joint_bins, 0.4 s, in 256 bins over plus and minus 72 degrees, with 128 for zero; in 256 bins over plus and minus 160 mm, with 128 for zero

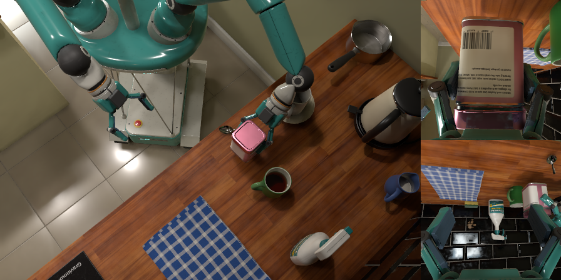R joints -34 34 82 2 39 -30, 545 134 217, 34 56 -76, -85 52 0, 96. L joints 39 23 82 35 60 -101, 532 442 120, 54 -47 -70, 66 75 0, 73. Torso joints 534. Camera 888 349 1139, -32 -2 -95, -8 100 1

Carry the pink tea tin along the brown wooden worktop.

133 136 123 151 125 97 255 121 138 116 122 145 119 168 128
